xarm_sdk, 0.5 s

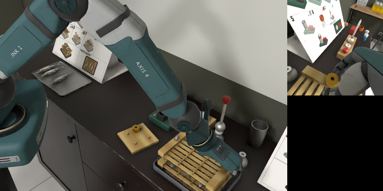R 652 -137 962, 25 36 -90, 64 -76 -13, 23, tips 15 21 124, 15 73 125, 6 44 74. Base. Camera 343 -625 1597, 12 79 -60, 99 -15 1
arm.set_servo_cartesian([651.8, -137.1, 962.1, -172.0, -24.8, 36.6])
arm.set_gripper_position(201)
arm.move_thumb(15.2, 20.8, 123.8)
arm.move_index(15.2, 73.4, 125.2)
arm.move_middle(6.1, 43.8, 74.4)
base.move(0.0, 0.0, 0.0)

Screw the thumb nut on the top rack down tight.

arm.set_servo_cartesian([653.9, -135.5, 963.0, -172.5, -6.8, 63.4])
arm.set_gripper_position(204)
arm.move_thumb(15.3, 20.7, 123.8)
arm.move_index(15.1, 73.1, 125.2)
arm.move_middle(6.1, 43.9, 74.6)
base.move(-0.1, 0.0, 0.0)
